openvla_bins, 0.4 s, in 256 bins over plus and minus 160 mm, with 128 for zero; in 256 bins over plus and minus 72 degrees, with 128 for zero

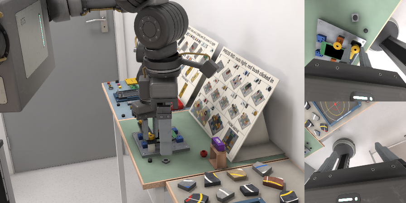R 26 60 778, 5 92 39, -2 39 -92, 110. L -5 110 1354, 3 92 38, -90 19 -39, 24. Base. Camera 699, -5 -92 -39

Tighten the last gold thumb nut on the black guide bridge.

128 128 128 128 128 128 255 127 128 128 130 206 159 0 128 128 128
